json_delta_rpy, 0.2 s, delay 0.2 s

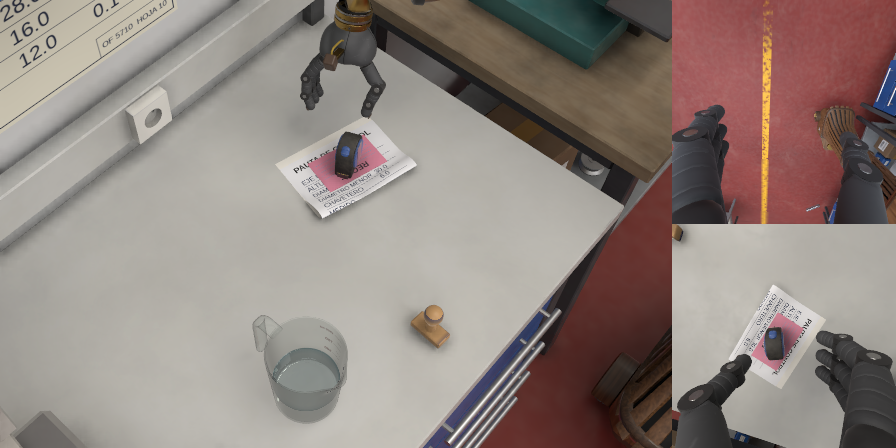R 418 -802 159, 29 11 -95, 39 -92 1, 74, tips 0 -47 145, 23 45 147, 0 45 147, -23 45 147. L 509 688 473, 0 0 -100, 0 -100 0, 126, tips 0 76 145, 23 -74 147, 0 -74 147, -23 -74 147. Camera 1192 -163 1310, -42 -35 -84, -66 75 2

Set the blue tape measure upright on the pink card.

{}
